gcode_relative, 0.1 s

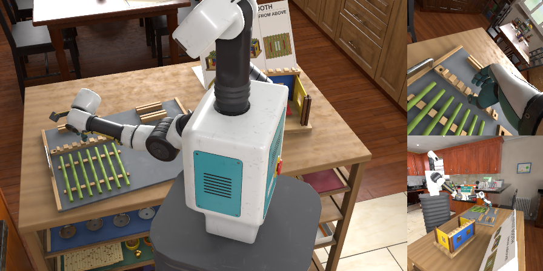R 626 -351 57, 0 0 -100, 77 -63 0, 30, tips 15 24 124, 21 69 125, 4 70 125, -13 70 122, -27 72 110. Base. Camera -197 676 1076, 26 -72 -64, -94 -33 -2

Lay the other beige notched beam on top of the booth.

G91 G1 X-1.2 Y0.5 Z-1.6 A0.0 B0.0 C0.0 S29.9
